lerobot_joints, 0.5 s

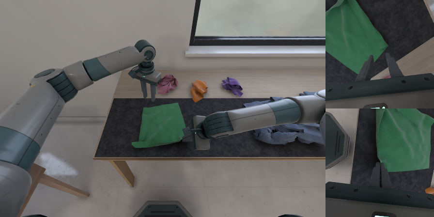R joints 76 43 -105 138 -136 69 10, 456 -112 27, 29 26 -92, 95 0 31, 2. L joints 78 20 -78 83 77 -96 32, 668 73 108, 0 0 -100, 49 87 0, 40. Torso joints 705. Base. Head 0 49. Camera 134 -1 627, 66 0 -75, 0 -100 0
{"right_j1.pos": 76.0, "right_j2.pos": 43.3, "right_j3.pos": -105.3, "right_j4.pos": 137.7, "right_j5.pos": -136.3, "right_j6.pos": 69.4, "right_j7.pos": 10.5, "right_grip.pos": 1, "left_j1.pos": 77.8, "left_j2.pos": 19.5, "left_j3.pos": -78.0, "left_j4.pos": 83.2, "left_j5.pos": 77.4, "left_j6.pos": -96.4, "left_j7.pos": 32.3, "left_grip.pos": 32, "t1.pos": 705.0, "forward.pos": 0.0, "left.pos": 0.0, "turn_left.pos": 0.0, "pan.pos": 0.0, "tilt.pos": 48.8}

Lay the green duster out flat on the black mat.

{"right_j1.pos": 76.0, "right_j2.pos": 43.3, "right_j3.pos": -105.3, "right_j4.pos": 137.7, "right_j5.pos": -136.4, "right_j6.pos": 69.4, "right_j7.pos": 10.5, "right_grip.pos": 0, "left_j1.pos": 77.7, "left_j2.pos": 20.3, "left_j3.pos": -79.6, "left_j4.pos": 84.6, "left_j5.pos": 77.6, "left_j6.pos": -95.0, "left_j7.pos": 8.8, "left_grip.pos": 32, "t1.pos": 704.9, "forward.pos": 0.0, "left.pos": 0.0, "turn_left.pos": 0.0, "pan.pos": 0.0, "tilt.pos": 48.8}
